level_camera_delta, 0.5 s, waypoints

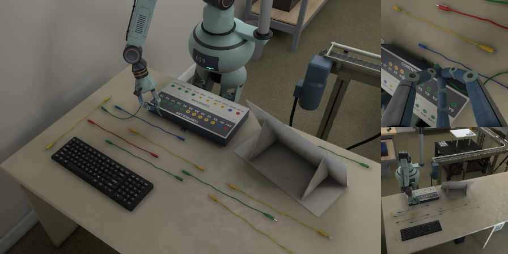R -160 1037 1133, 28 92 -26, -68 38 63, 6, tips 0 -17 146, 8 -3 142, -7 -2 141. Base. Camera 1147, 0 71 70, 100 0 0

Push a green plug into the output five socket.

R453471569532513530501t500501500i483498490m516498490 B500500500
